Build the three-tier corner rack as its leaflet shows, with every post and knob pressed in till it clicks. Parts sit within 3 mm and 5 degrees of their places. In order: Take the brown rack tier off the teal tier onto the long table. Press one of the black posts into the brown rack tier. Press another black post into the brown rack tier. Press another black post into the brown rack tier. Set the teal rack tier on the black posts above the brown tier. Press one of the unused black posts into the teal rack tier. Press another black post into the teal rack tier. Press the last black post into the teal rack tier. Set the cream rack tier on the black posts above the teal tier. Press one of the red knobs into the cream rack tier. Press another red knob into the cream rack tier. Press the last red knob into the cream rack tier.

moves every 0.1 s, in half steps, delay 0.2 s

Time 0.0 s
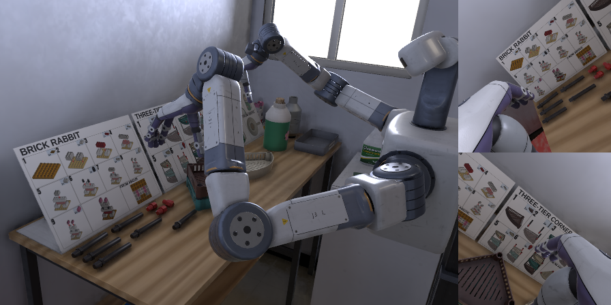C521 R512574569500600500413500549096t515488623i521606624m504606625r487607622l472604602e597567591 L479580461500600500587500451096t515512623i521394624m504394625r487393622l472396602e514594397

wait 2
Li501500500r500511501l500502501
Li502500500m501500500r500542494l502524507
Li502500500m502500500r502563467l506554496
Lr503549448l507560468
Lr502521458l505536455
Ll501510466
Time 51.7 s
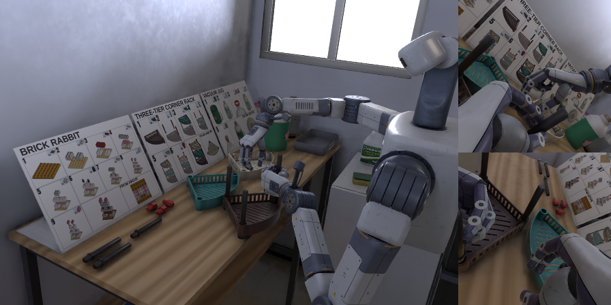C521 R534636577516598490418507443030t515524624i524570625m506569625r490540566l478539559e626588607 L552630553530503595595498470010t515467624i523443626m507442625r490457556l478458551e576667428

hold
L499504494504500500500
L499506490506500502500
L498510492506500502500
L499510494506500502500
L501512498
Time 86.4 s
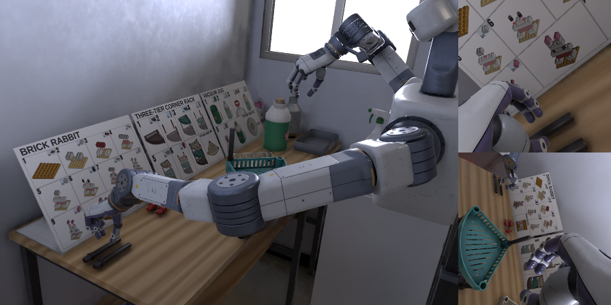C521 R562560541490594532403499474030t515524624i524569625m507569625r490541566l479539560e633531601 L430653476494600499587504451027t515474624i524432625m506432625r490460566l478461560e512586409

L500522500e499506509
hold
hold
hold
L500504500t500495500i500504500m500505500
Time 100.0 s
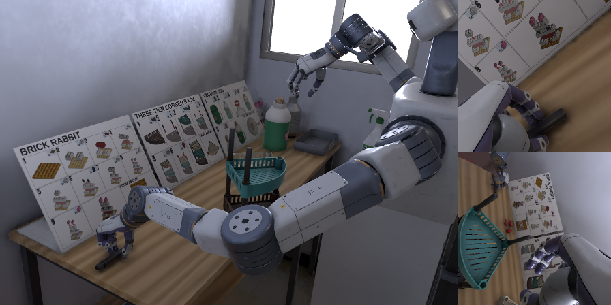C521 R562560541490594532403499474030t515524624i524569625m507569625r490541566l479539560e633530601 L439660470495600499587504450020t515472625i523436625m506439626r490460566l479461559e520599400

Lt500493499i500505500m500506499
Lt500498499i500505500m500501499
Li500505500
Lt501491498i500502499m499505498
Lt501485496i499503498m499508497r500500498l500500498
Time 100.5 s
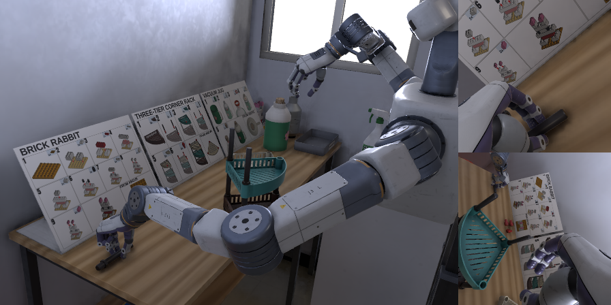C521 R562560541490594532403499474030t515524624i524569625m507569625r490541566l479539560e633530601 L439660470495600499587504450013t515472625i524443626m507443626r490460566l479461559e520599400

Lt502479494i499506497m499509496r500500497
Lt502479494r500500497l501500497
L500502500i499507497r500500497
L500496500m500509496r500500497l501499498
L499482502t501481494r500500497l500500498
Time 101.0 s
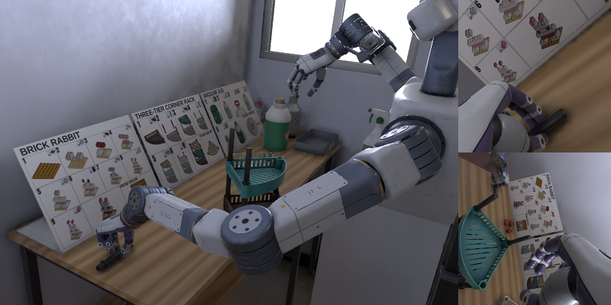C521 R562560541490594532403499474030t515524624i524569625m507569625r490541566l479539560e633530601 L439660470495600499587504450011t515470625i524443625m506444626r490460563l479460557e520599400

L499462502
L500450500r500499497l500500498
L501452498
L500468500
L500486500r500499498l500499498
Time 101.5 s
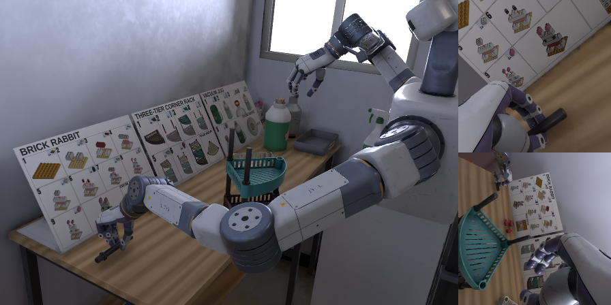C521 R562560541490594532403499474030t515524624i524569625m507569625r490541566l479539560e633530601 L439652470495600499587504450011t515469625i524443625m507444626r490459559l479460553e519597398

hold
L500500500
Lr499499499l500499499
L507492504501500498500t502475491i497511496m498513493l500499500
L520482513505500496500t503473490i497512496m498514493
L538466522512500493500t503472490m498515493
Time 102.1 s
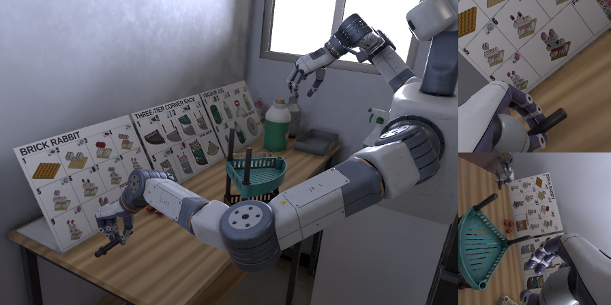C521 R562560541490594532403499474030t515524624i524569625m507569625r490541566l479539560e633530601 L439649470495600499587504450011t515469625i524443625m507444626r490458556l478459551e519595397

L554452530518500490500i498513495e507486471
L564440537522502488500e504482472
L568436542523502486500m501514492e505482474
L572436544524502485500e506488480
L573434545524500485500
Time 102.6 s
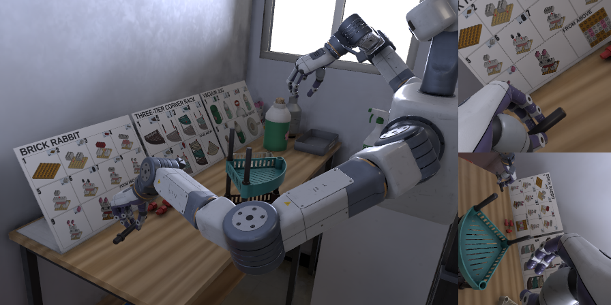C521 R562560541490594532403499474030t515524624i524569625m507569625r490541566l479539560e633531601 L449641476500600509587504451010t515469625i523443626m504444626r490458556l478458551e520593392

L574436543522500484500
L573434545523502486500
L571434546523502486500
L571434546524502485500
L572436544524502485500
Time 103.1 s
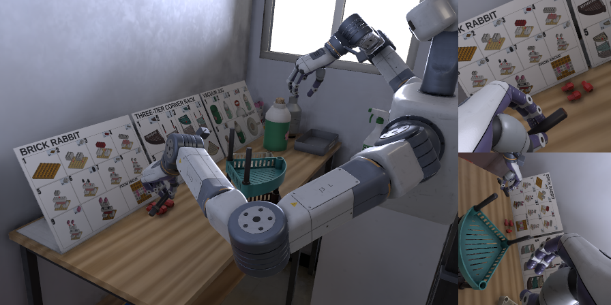C521 R562560541490594532403499474030t515524624i524569625m507569625r490541566l479539560e633530601 L470622489514594532587504451010t515469625i524443625m508444626r490458556l478458551e522590388

L572436544524500485500
L573436545523500486500
L573436545523502486500
L573438545524502485500e493500510
L572438544524502485500
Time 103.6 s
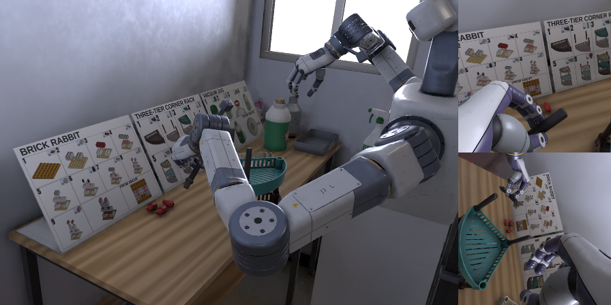C521 R562560541490594532403499474030t515524624i524569625m507569625r490541566l479539560e633530601 L490604502525582551587503451010t515469625i524443625m508444626r490458556l478458551e521590388

L573440545526502486500
L574446548526502486500
L578458553527500484500
L582470558528500482500
L585484564531502482500
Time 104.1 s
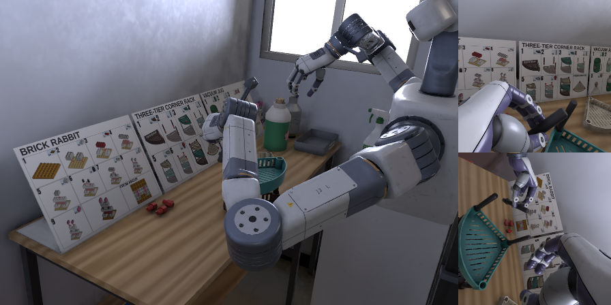C521 R562560541490594532403499474030t515524624i524569625m507569625r490541566l479539560e633530601 L509588515536565567587503451010t515469625i524443625m508444626r490458556l478458551e519592394

L581498569534502481500
L579514573534502481500
L575524575534502481500
L574530574534500481500
L572534573532500480500e583604570
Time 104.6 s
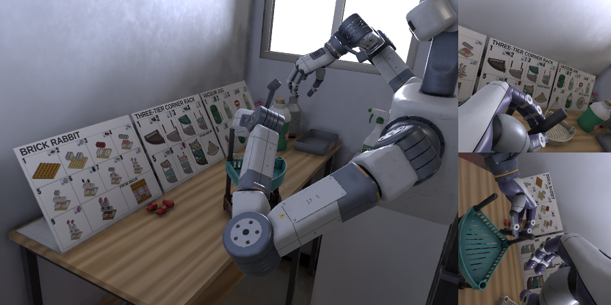C521 R562560541490594532403499474030t515524624i524569625m507569625r490541566l479539560e633530601 L529583530544541580587503451010t515469625i524443625m508444626r490458556l478458551e522609409

L563532562527500484500e582584558
L550530549522500488500e574566543
L533528533515500491500
L517530518509500494500
L506530506
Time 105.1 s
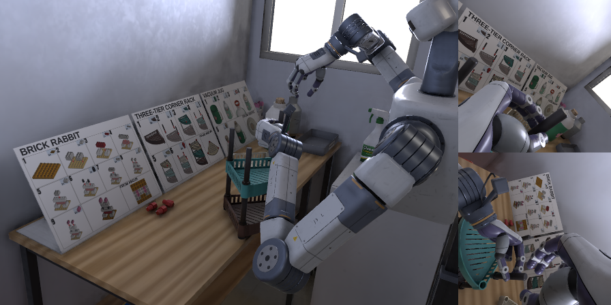C521 R562560541490594532403499474030t515524624i524569625m507569625r490541566l479539560e633530601 L548591550549508587587503451010t515469625i524443625m508444626r490458556l478458551e541633426

L502530501
L500524500
hold
L500502500
hold
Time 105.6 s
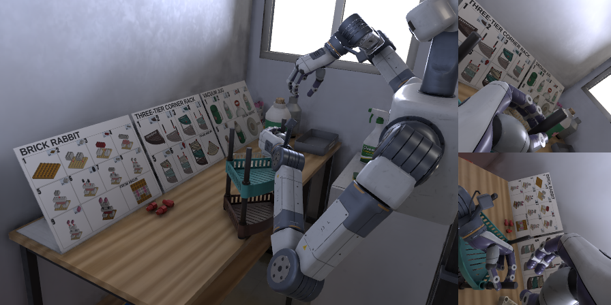C521 R562560541490594532403499474030t515524624i524569625m507569625r490541566l479539560e633530601 L551598552549504587587502451010t515469625i524443625m508444626r490458556l478458551e548637426

hold
L501504498502500501500
L502510497503500502500
L501514498
L500512500
L500508500
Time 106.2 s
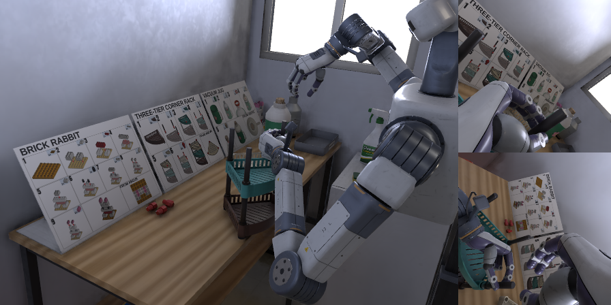C521 R562560541490594532403499474030t515524624i524569625m507569625r490541566l479539560e633531601 L551600552549503587587504451010t515469625i524443625m508444626r490458556l478458551e549638425

hold
hold
hold
L498510499
L498518499
L500524500
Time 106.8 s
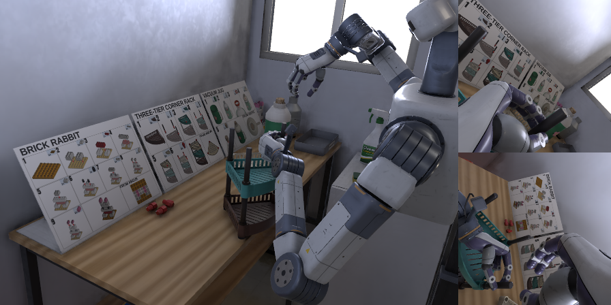C521 R562560541490594532403499474030t515524624i524569625m507569625r490541566l479539560e633531601 L551601552549503587587504451010t515469625i524443625m508444626r490458556l478458551e550638424

L500522500
hold
L500508500498500499500
L498498499
L498488499
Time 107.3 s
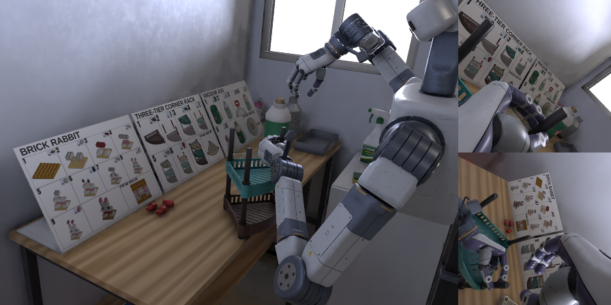C521 R562560541490594532403499474030t515524624i524569625m507569625r490541566l479539560e633530601 L551605552549502587587504451010t516469625i524443625m508444626r490458556l478458551e552639423

L500488500
hold
hold
hold
hold
hold
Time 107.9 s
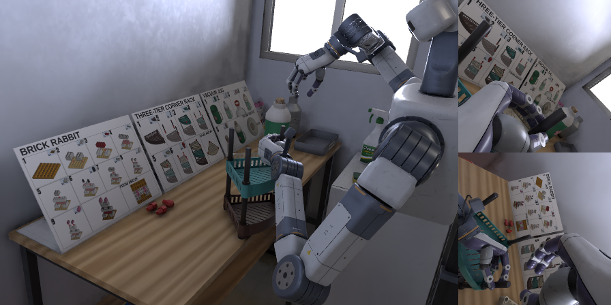C521 R562560541490594532403499474030t515524624i524569625m507569625r490541566l479539560e633531601 L551603552549503587587503451010t516469625i524443625m508444626r490458556l478458551e551639423

R494514513498498499500 L500502500t501480493i498510496m498512494
R486530529496498500500e517526514 L500504500t500493498i499503499m499504498
R476548549494500498500 L498506499t500501500i500499500m500499500
R470558561492500497500 L495504492t500503500i500497500m500497500
R466568568492500497500 L484502473t500504500i500495500m500495500
R463574569491500499500 L475500458499500502500t500509500i500489500m499486499r500500503l501502503e472478451
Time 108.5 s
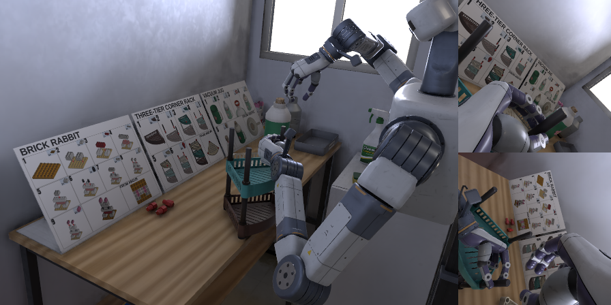C521 R559566546491595530404499473030t515524624i524569625m507569625r490541566l479539560e636535604 L551604551549503587587503451013t516470625i524442626m508443626r490458556l478458551e551639423

R461574568491500499500 L474498455491502506500t500505499m499489499r500501504l500501503
R459574571492500497500 L479496463485504512500t500502500r500502507l500502505
R461574572492500497500 L488494478478506519500t500499500m499499500l500501503
R462574573491498499500e511536505 L495494492473506523500r500499503
R462574573491498499500e505532503 L499494497470508524500t500499500m499501500r500500502l501500502
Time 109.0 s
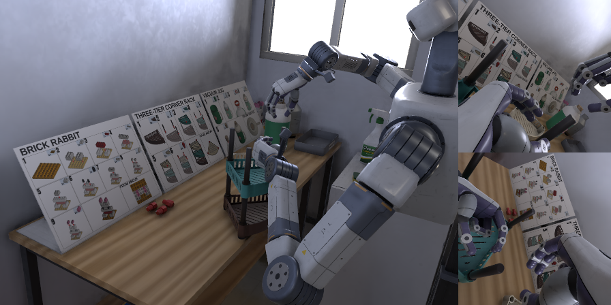C521 R549585564494597522404500473030t515524624i524569625m507569625r490541566l479539560e642551608 L546604542550510586586505450032t515477624i524431626m507430625r490459561l478460555e543632412

R461572572491500499500e496530502 L502494497470508524500r500500502
R462572570491500499500e492530502 L500494496469508525500
R462572570492500497500e487530501 L500494496469508525500l500500502
R462574570492500497500e478530498 L501494498469508525500
R461574572491500499500e471532498 L501494498469508525500r500501501
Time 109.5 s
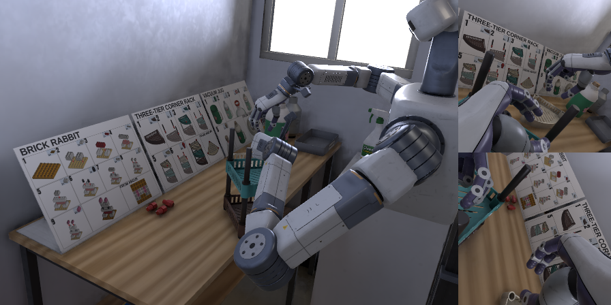C521 R539605583496599514404500473030t515524624i524569625m507569625r490541566l479539560e642559609 L545603540549542576581509443031t516476625i524430626m506431625r490459565l479461558e527617413

R460574574491500499500e464532496 L501496498469508525500l501500500
R461572572491500499500 L502496497470506524500
R462572573492500497500 L500500493470506524500
R463570572492500497500 L497504491469508525500
R467570562494500498500 L491514485469508525500
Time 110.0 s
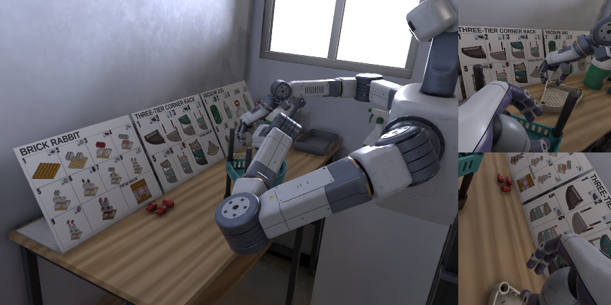C521 R529624602498600505404500472030t515524624i524569625m507569625r490541566l479539560e633568609 L545604539541571558575510435031t516476625i524430626m506431625r490460566l479461560e516602422

R473568549494500498500 L490520479469508525500
R484558528 L488526471470508524500
R493546510 L486532467470508524500
R500524500 L483540460470506524500e492472497
R501508498 L480544456469506525500
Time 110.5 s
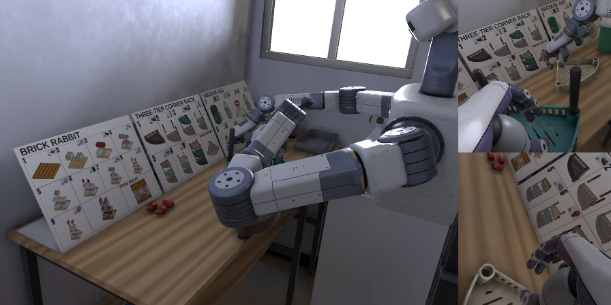C521 R521642616501600499404500472030t515524624i524569625m507569625r490541566l479539560e621579604 L543608533525591533569507428031t516476625i524430626m506431625r490460566l479461559e512592427

L479544455472508525500
L479544458473508523500
L482534469479504518500
L489524481485502512500
L495512490491502506500
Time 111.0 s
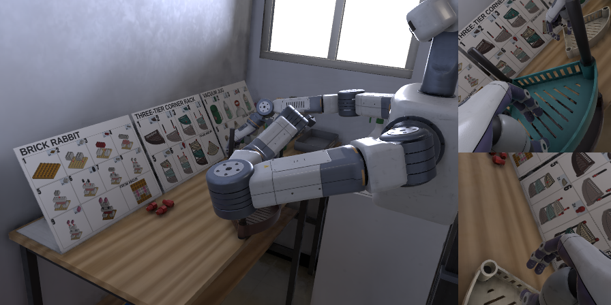C521 R521646616500600499404500472030t515524624i524569625m507569625r490541566l479539560e620581604 L537620521505600507563502422031t516476625i524430626m506431625r490460566l479461559e510587425

hold
hold
hold
R497516501
R497532501
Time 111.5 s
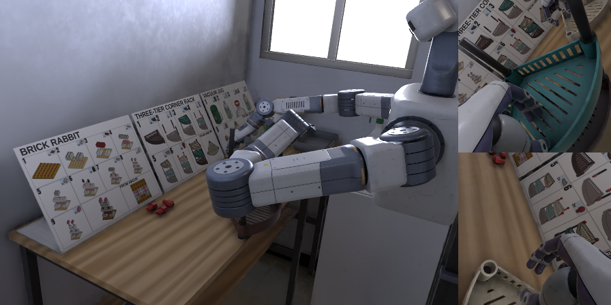C521 R521645616500600500404500472030t515524624i524569625m507569625r490541566l479539560e620581604 L535623518500600499562500421030t516476625i524430626m506431625r490460566l479461559e510586426

R497542501e488516492
R497542501e491514492
R500540500
R500532500 L500500500
R500520500
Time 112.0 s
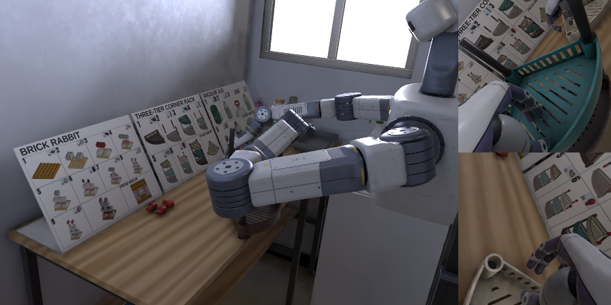C521 R521654616501600499404500472030t515524624i524569625m507569625r490541566l479539560e618584602 L535623518500600500562500421030t515476625i524430626m506431625r490460566l479461559e510586426

hold
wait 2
Rt500504500i499496500m499496500
hold
Rt500504500m500496500
Rt500503500i500497500m500496500
